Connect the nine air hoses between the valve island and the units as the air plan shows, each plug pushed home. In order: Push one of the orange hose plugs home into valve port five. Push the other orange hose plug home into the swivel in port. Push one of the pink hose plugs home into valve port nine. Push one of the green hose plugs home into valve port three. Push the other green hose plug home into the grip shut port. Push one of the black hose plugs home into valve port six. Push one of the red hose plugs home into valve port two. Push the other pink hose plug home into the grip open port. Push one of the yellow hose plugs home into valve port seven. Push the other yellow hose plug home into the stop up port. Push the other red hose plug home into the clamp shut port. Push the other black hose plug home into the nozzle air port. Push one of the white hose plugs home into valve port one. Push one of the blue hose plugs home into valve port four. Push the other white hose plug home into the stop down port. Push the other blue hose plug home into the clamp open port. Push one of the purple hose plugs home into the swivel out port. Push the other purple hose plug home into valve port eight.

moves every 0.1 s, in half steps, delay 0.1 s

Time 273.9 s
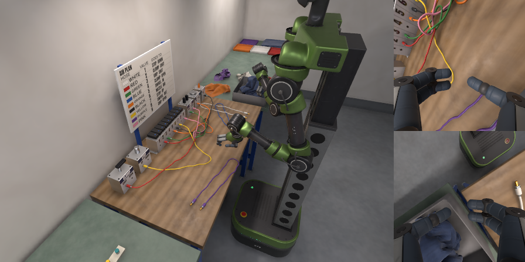C538 R626718632506599488418498443027t500478629i512521631m488521630e628698554 L534721495454582533588547506026t500522630i512479631m488479631e613691432

R599496472497516494500 L686494556488460419500
R560498483 L633496568478460432500
L586498590473460445500
L543498622475460459500
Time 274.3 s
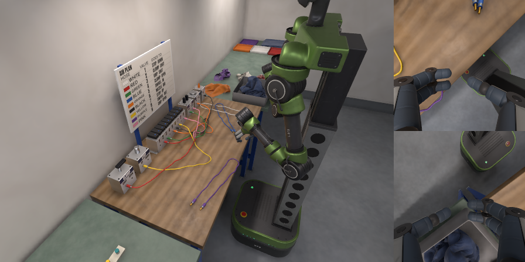C538 R642717627507599486414499450027t500478629i512521631m488521630e629698549 L563720505484597521596510526026t500522630i512479631m488479631e605690421

L518500645478458470500
L506500664483456480500
R502500500 L503502673488454485500
L508502678493452489500
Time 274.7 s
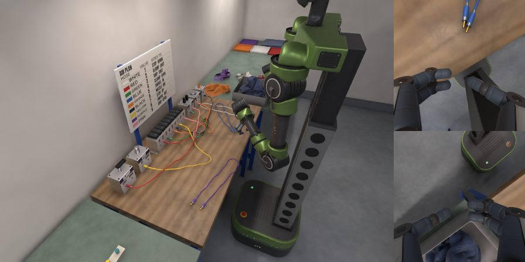C538 R642717628508599486413500450027t500478629i512521631m488521630e629698549 L567721527497600506588500547026t500522630i512479631m488479631e587697439

L510500680495450493500
L516500679497448494500
R502498498 L518500677500446496500
L519500675502446498500
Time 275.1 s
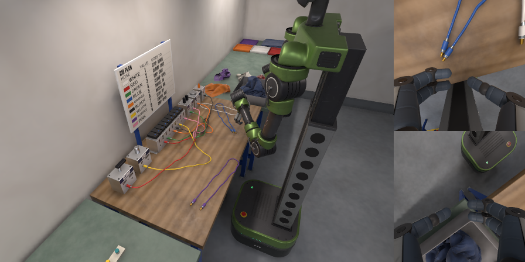C538 R642717628508599486413500450027t500478629i512521631m488521630e629698549 L568722555500600500572499570026t500522630i512479631m488479631e578697462

L521500671506448497500
L520502665508452497500
L520508651510458499500
L517524619508464499500
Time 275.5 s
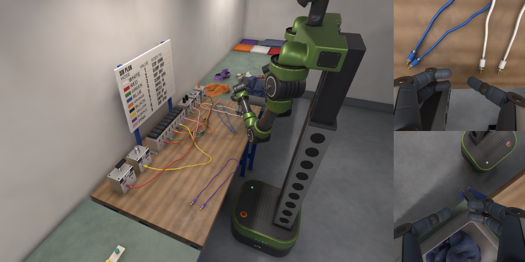C538 R642717628508599486413500450027t500478629i512521631m488521630e629698549 L572722582502600501550498587026t500522630i512479631m488479631e576692482

L512542585504472501500
L506548548
L503544522502490502500
L499528506
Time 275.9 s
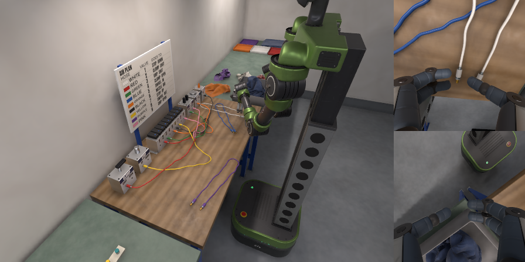C538 R642717628508599486413500450027t500478629i512521631m488521630e629698549 L574729596502600502537497593026t500522630i512479631m488479631e577688493

hold
hold
hold
hold
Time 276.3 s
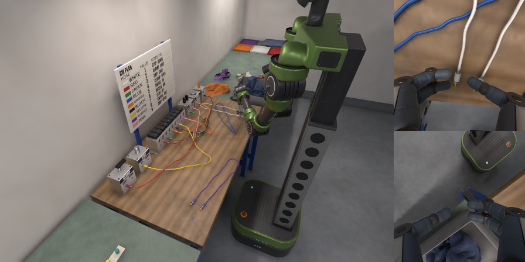C538 R642717628508599486413500450027t500478629i512521631m488521630e629698549 L574731596502600503535496594026t500522630i512479631m488479631e577688493

hold
hold
R500498496
L500498496
hold
R500498496
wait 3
L513522492500506500500
L527542487500512502500
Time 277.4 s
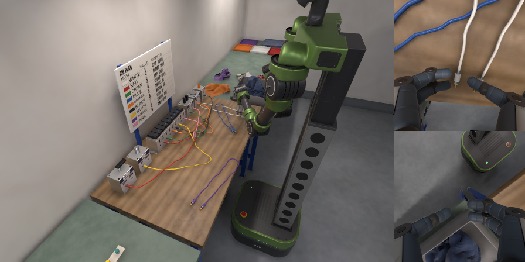C538 R642717627508599486413500450027t500478629i512521631m488521630e629698549 L573731596502600503535496594026t500522630i512479631m488479631e577688492

L534558482500516502500
L534556482500514502500
L525548487500510500500
L515536492
